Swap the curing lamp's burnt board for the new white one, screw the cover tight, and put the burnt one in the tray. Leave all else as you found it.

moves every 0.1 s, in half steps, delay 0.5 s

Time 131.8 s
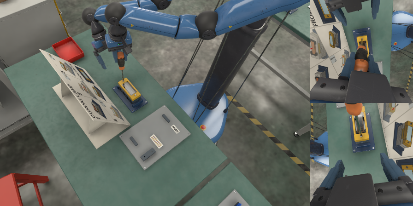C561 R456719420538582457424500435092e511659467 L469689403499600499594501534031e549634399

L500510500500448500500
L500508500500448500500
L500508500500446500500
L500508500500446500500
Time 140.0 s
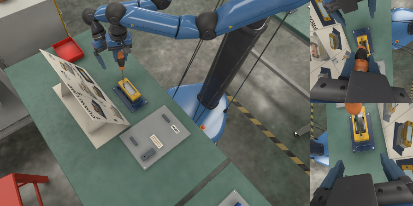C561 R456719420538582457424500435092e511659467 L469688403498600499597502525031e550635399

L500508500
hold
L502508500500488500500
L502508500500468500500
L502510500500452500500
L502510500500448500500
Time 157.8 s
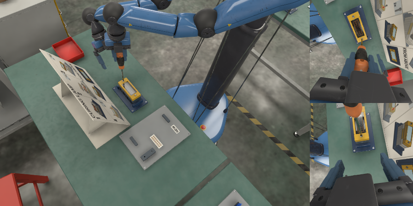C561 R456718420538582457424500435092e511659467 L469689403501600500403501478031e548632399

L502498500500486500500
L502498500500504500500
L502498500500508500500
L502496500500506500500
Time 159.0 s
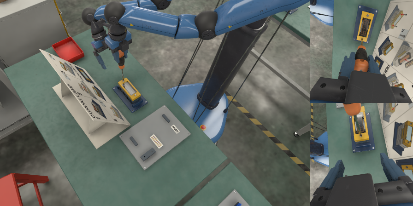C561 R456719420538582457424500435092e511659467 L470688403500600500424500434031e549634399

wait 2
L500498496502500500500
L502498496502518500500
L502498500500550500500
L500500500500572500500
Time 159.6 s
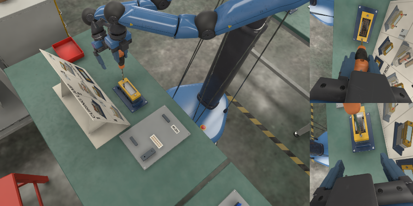C561 R456719420538582457424501435092e511659467 L469687403500600500424500434031e549634399

L500500500500578500500
L500498500500578500500
L502498500500580500500
L502498500500580500500
L500500500500578500500
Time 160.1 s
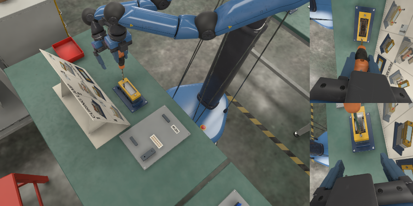C561 R456719420538582457424501435092e511659467 L469687403501600501410501456031e549634399

L500498500500578500500
L500498500500578500500
L502500500500578500500
L500498500500580500500
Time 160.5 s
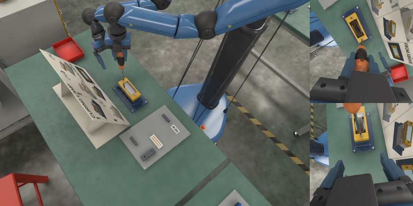C561 R456719420538582457424501435092e511659467 L469687402501600500401501515031e549634399

L502498504498580500500
L500498504498578500500
L500500498500578500500
L500500498500580500500
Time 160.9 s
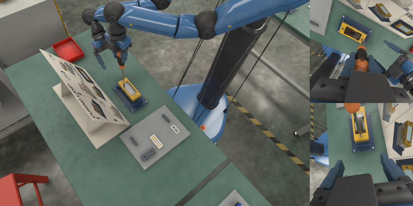C561 R456719420538582457424501435092e511659467 L469687402501600500427501568031e549633399

L502500498500580500500
L502498500500578500500
L500498500500578500500
L500500500500578500500
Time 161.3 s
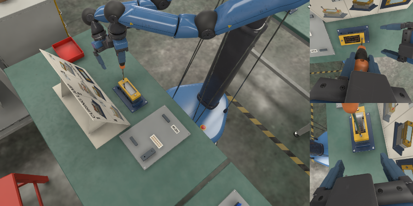C561 R456719420538582457424501435092e511659467 L469687403501600499479501598031e549634399

L500500498500578500500
L502500498500580500500
L500500500500580500500
L500498504498578500500
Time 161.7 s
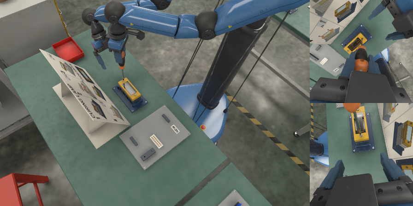C561 R456719420538582457424501435092e511659467 L469687403500600499539501592031e549634399

L500498504498578500500
L502500500500580500500
L502498500500580500500
L502498500500578500500
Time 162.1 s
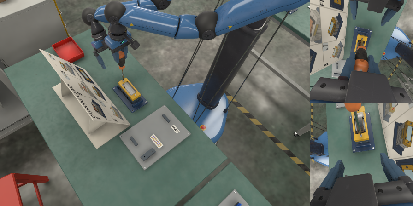C561 R456719420538582457424501435092e511659467 L469687403499600499585501553031e549634399

L500498500500560500500
L500500500500528500500
L500498500
hold
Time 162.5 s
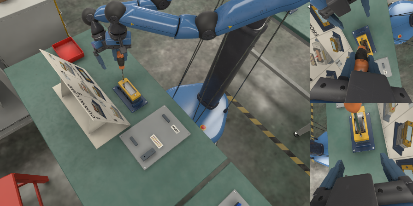C561 R456719420538582457424501435092e511659467 L469687403499600499600501495031e550635399

L500498500500500500500
hold
hold
hold
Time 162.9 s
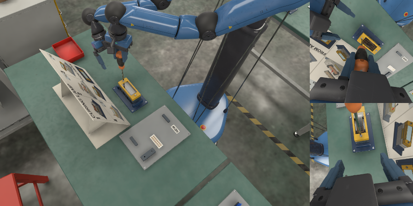C561 R456719420538582457424501435092e511659467 L469687403499600500592501461031e550635399

hold
hold
L500498502
hold
L500498500
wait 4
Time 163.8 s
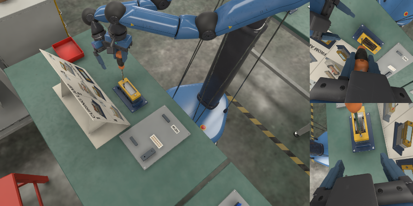C561 R456719420538582457424501435092e511659467 L469687403499600500592501461031e549634399

L500500500
L500502500
L500504500
L500506502
L500504502
L500504500
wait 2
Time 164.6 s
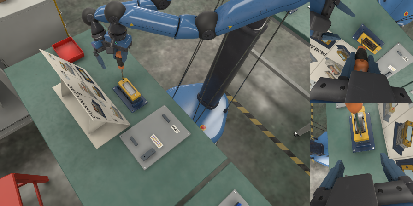C561 R456719420538582457424501435092e511659467 L469688403499600500592501461031e549634399

hold
L500506500
hold
hold
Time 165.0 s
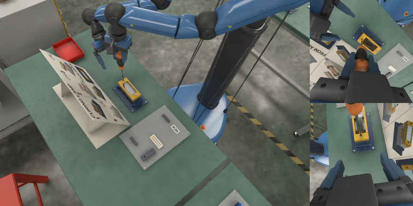C561 R456719420538582457424500435092e511659467 L469688403499600500592501461031e549634399

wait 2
L500508500
hold
L504508500500488502500
L504510500500466502500
L500510496502450500500
L500508498502444500500
L502510500500444500500
L502510500500444500500
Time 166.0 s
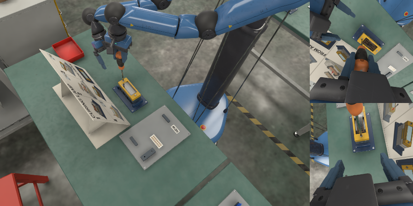C561 R456719420538582457424500435092e511659467 L469688403499600500593501462031e550635399

L502510500500444500500
L498510500500444498500
L500510500500444498500
L502510500500444500500
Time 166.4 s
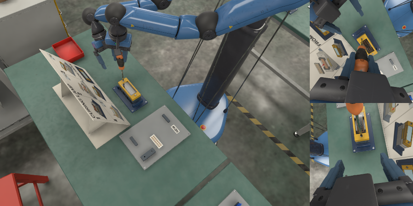C561 R456719420538582457424500435092e511659467 L469688403498600500600502499031e550635399

L502510500500444500500
L502510496502444500500
L502508496502444500500
L502508500500444500500
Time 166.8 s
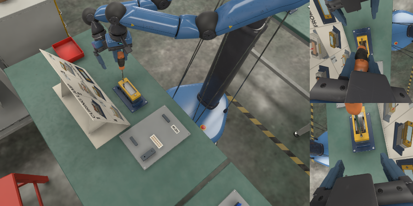C561 R457718420537582457424500435092e511659467 L469688403499600499592501540031e549634399

L502508500500444500500
L502510500500444500500
L502510500500444500500
L500508500500444498500
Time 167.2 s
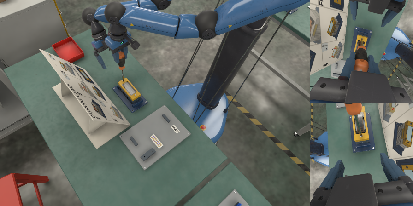C561 R456719420538582457424500435092e511659467 L469689403499600499567501574031e549634399

L500510500500444498500
L502510500500444500500
L502510500500444500500
L502510496502444500500
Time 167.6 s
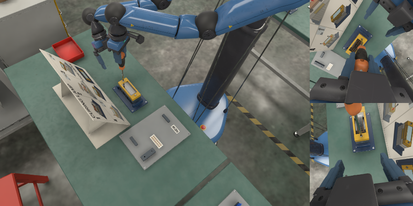C561 R456719420538582457424500435092e511659467 L469689403499600499531501595031e549634399

L502508496502444500500
L502508500500444500500
L500510500500444498500
L500510500500444498500
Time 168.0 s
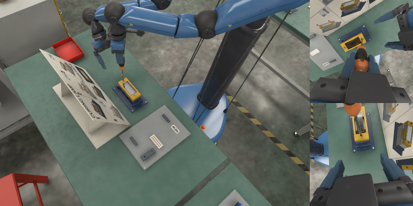C561 R456719420538582457424500435092e511659467 L469689403500600499489501599031e549633399

L502510500500444500500
L502508500500444500500
L502508500500444500500
L502510500500444500500
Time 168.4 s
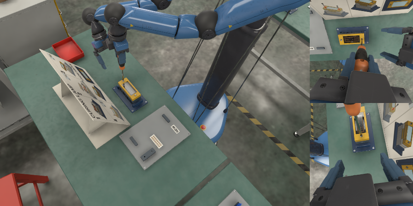C561 R456719420538582457424500435092e511659467 L469689403500600499449501586031e548633399

L502510500500444500500
L502508500500444500500
L502508498502444500500
L502510498502444500500
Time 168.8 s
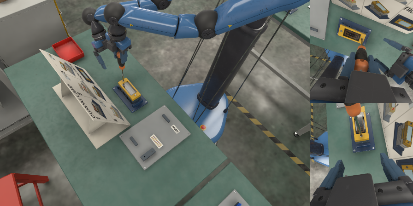C561 R456719420538582457424500435092e511659467 L469689403501600500418501557031e549633399

L498510500500444498500
L500510500500444498500
L502508500500444500500
L502510500500444500500
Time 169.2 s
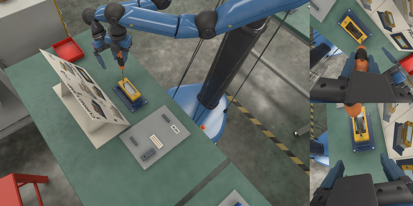C561 R456719420538582457424500435092e511659467 L469689403500600500402500518031e549634399

L502510500500444500500
L502510500500442500500
L502504500500458500500
L502498500500486500500
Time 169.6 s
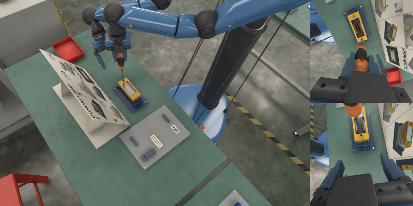C561 R456719420538582457424500435092e511659467 L469689403501600501403501476031e549633399

L498496500500502498500
L498496500500508498500
L502496500500508500500
L504496500
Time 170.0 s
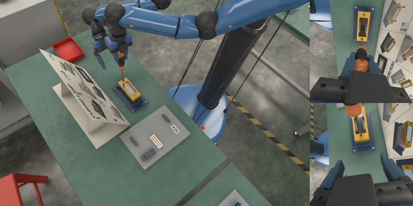C561 R456719420538582457424500435092e511659467 L469689403500600501421500438031e549634399

L502494500
L500494500
hold
hold
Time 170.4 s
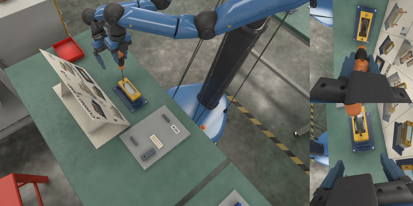C561 R456719420538582457424501435092e511659467 L469688403501600501421501439031e549634399

hold
hold
hold
hold
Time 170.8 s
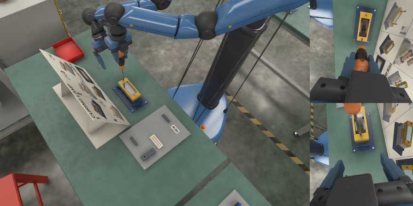C561 R456719420538582457424500435092e511659467 L469687403500600501420501440031e549634399

L502498500500506500500
L500498500500534500500
L500500500500564500500
L500498500500576500500
L502498500500578500500
L502498500500578500500
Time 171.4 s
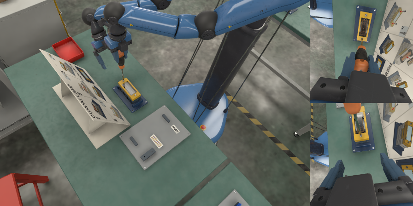C561 R456719420538582457424501435092e511659467 L469687403500600501420501440031e549634399

L502500500500578500500
L502500500500580500500
L500500500500580500500
L500498498500578500500
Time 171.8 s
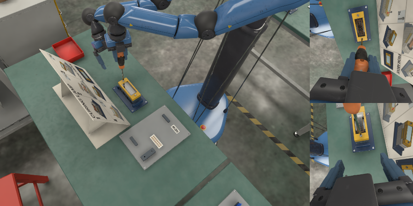C561 R456719420538582457424501435092e511659467 L469687403501600501401501484031e549633399

L500498498500578500500
L500498500500578500500
L500498500500580500500
L500498500500580500500
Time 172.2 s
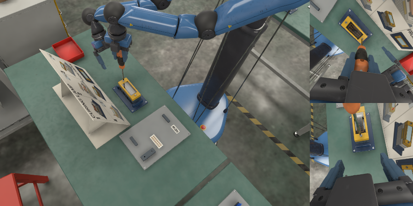C561 R456719420538582457424501435092e511659467 L470687403501600500410501543031e549634399

L502500502498578500500
L500500502498578500500
L500498500500580500500
L500498500500580500500
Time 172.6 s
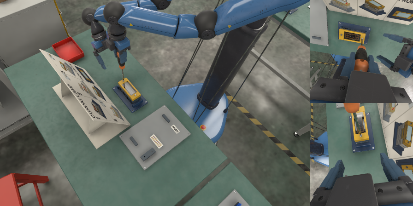C561 R456719420538582457424501435092e511659467 L469687402501600500450501587031e549633399

L502500500500578500500
L502500500500578500500
L502498500500578500500
L500498500500580500500
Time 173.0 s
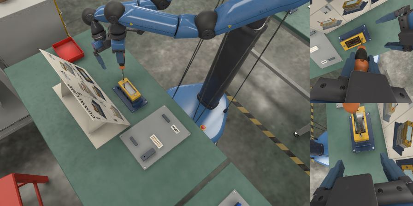C561 R456719420538582457424501435092e511659467 L469687403500600498509501600031e549634399

L500500500500580500500
L500500498500578500500
L500500498500578500500
L500498500500578500500
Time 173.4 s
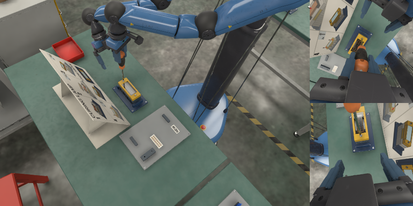C561 R456719420538582457424501435092e511659467 L469687403499600499564501577031e549634399

L502498504498580500500
L500498504498580500500
L500500500500574500500
L500498500500544500500
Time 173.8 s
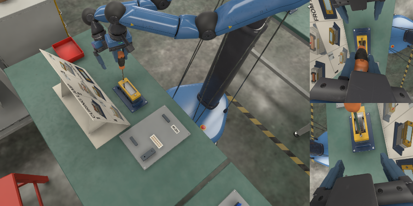C561 R456719420538582457424501435092e511659467 L469687403499600499596501526031e549634399

L502500500500514500500
hold
hold
hold
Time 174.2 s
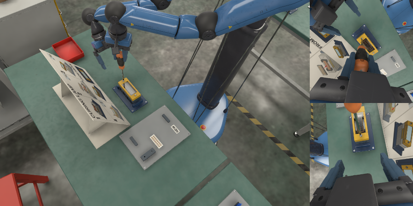C561 R456719420538582457424501435092e511659467 L469687403499600499594501467031e549634399

L500498502
hold
hold
L500498500
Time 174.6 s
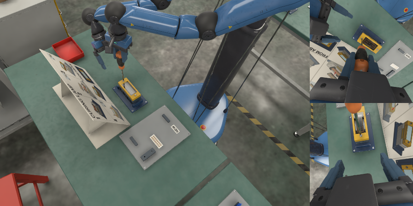C561 R456719420538582457424501435092e511659467 L469687403499600500589501455031e550635399

hold
hold
hold
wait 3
L500500500
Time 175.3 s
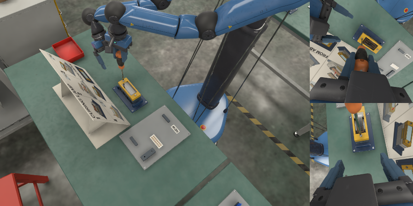C561 R456719420538582457424501435092e511659467 L469687403499600500589501455031e549634399

L500502500
L500504500
L500504500
L500504500
L500504500
L500506500
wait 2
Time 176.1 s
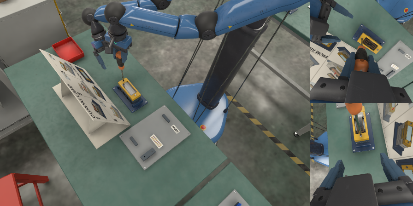C561 R456719420538582457424501435092e511659467 L469688403499600500589501455031e549634399

hold
hold
L500504500
L500506500
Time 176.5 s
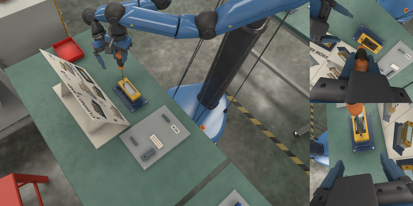C561 R456719420538582457424500435092e511659467 L469688403499600500589501455031e549634399

hold
L500508500
hold
L502508500500488502500
L502510500500466502500
L500510498502450500500
L500508498502446500500
L500508500500444500500
L502510500500444500500
L502510500500444500500
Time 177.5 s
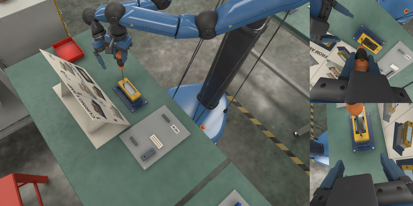C561 R456719420538582457424500435092e511659467 L469688403498600499592501462031e549634399

L502510500500444500500
L502510500500444500500
L502508500500444500500
L502510500500444500500
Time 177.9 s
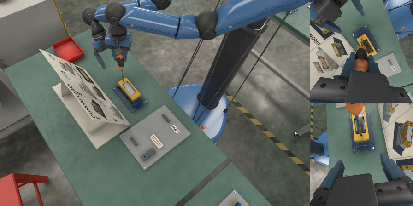C561 R456719420538582457424500435092e511659467 L469688403499600499600501502031e549634399

L502510498502444500500
L502510498502444500500
L502508500500444500500
L498508500500444498500
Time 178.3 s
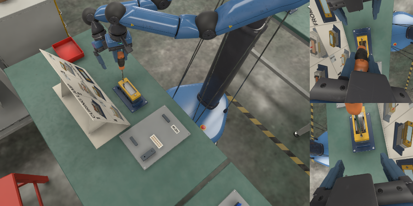C561 R456719420538582457424500435092e511659467 L469688403498600499590502543031e549634399

L498508500500444498500
L502510500500444500500
L502510500500444500500
L502508500500444500500
